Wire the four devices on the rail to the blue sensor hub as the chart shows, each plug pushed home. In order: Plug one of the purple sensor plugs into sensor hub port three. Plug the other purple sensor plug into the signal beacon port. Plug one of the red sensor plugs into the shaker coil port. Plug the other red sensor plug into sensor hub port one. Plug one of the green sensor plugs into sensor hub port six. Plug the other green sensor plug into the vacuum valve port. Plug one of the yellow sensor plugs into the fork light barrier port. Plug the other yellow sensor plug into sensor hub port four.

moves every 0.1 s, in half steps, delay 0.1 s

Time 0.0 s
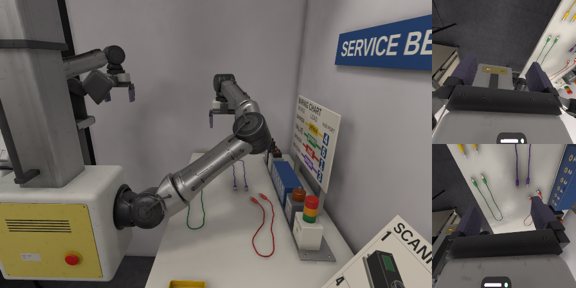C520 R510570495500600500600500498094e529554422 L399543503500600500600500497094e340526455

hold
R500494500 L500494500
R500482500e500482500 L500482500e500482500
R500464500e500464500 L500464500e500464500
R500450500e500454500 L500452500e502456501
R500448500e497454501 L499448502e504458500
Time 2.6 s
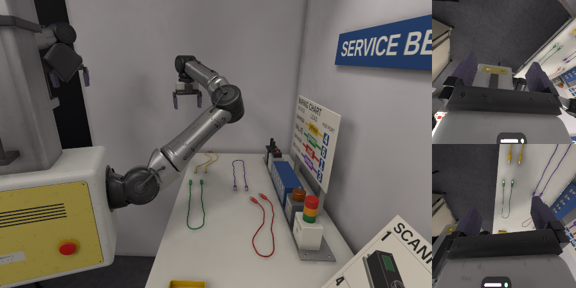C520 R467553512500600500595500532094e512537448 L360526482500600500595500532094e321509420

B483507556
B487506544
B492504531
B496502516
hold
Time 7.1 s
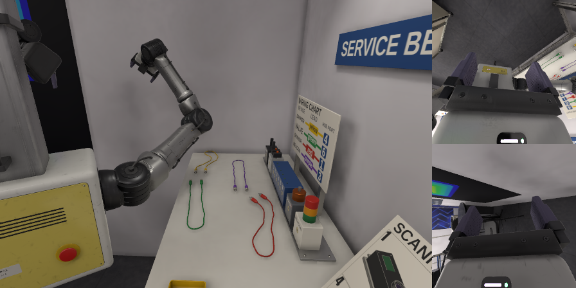C520 R420514532451545575574566509094e482562483 L342526467500600500588500547094e314509395

R558464519506522548500e499542511
R560472524508522549500e499548511
R555486533507522547500e490556515
R538506544509520539500e473562522
R512530558510518528500e459568526
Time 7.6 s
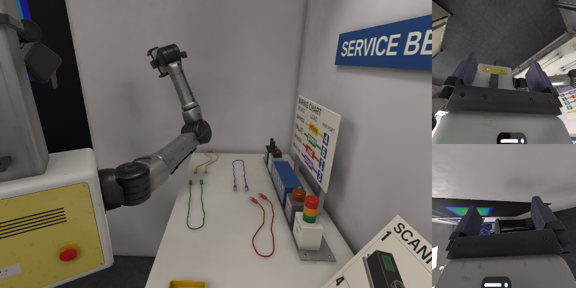C520 R435507539453518586540592502094e481574487 L342526467500600500588500547094e314509395

R485554571511518513500e449578525 Le498498499
R474568576515522497500e441580523
R480566569520528483500e436580519
R498548551523536474500e442566512
R522522532522544471500e453546507
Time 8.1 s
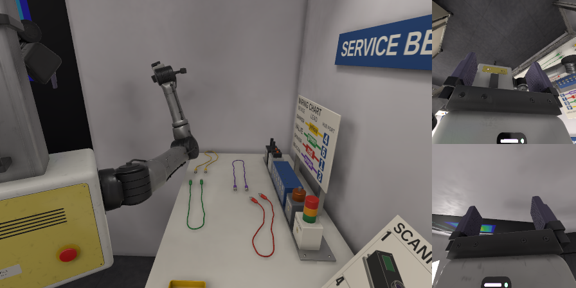C520 R432521557471504596539592508094e468595493 L342526467500600500588500547094e314509396

R539502516521550468500e463528506
R552486500518552469500e470516505
R561478487516554470500e470512505
R565474475513556471500e473510504
R564472464510558472500e473506504
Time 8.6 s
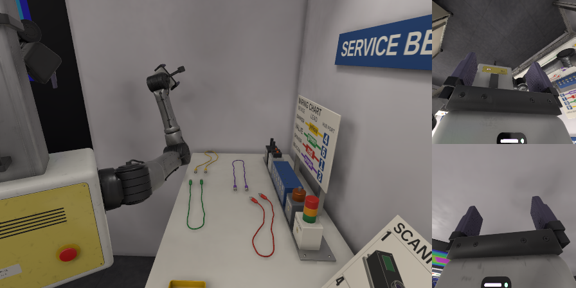C520 R446520558516489598564577499094e458602494 L342526467500600500588500547094e314509396

R563472454509560473500e476506503
R560474446506560476500e476504503
R559476438504560479500e476502503
R557478430502562483500e476500503
R555484425498562487500e476500503
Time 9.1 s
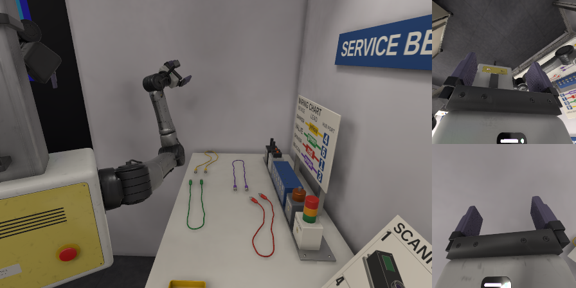C520 R463514545560475576570563466094e452604495 L342526467500600500588500547094e314509395

R559488418495564493500e476498503
R564492412494564499500e476498503
R570500408492564507500e480492503
R580510407489564517500e482486504
R590522405486564527500e487482504
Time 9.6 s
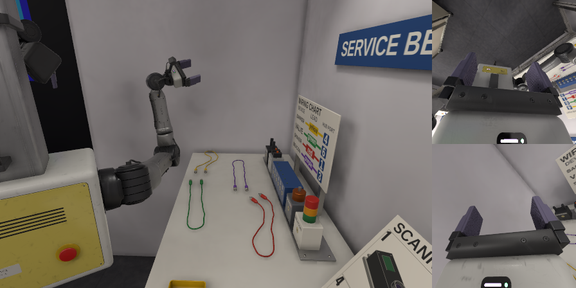C520 R481513522592478533539559429094e447604495 L342526467500600500588500547094e314509395

R597536404483564536500e491478504
R602548404481564544500e493470505
R598562407479560552500e493466505
R587574415479556557500e495466504
R573580421477552560500e498464504
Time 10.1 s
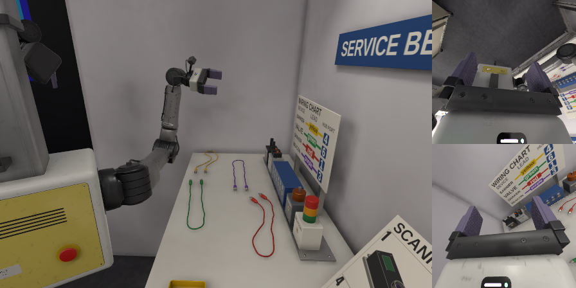C520 R508526498596516478473547416094e445598496 L342526467500600500588500547094e314509396

R559582427475548561500e496466503
R545580435475542561500e496464503
R531576444476538560500e499464502
R525570452479534557500e501460503
R524566458485528551500e500456500
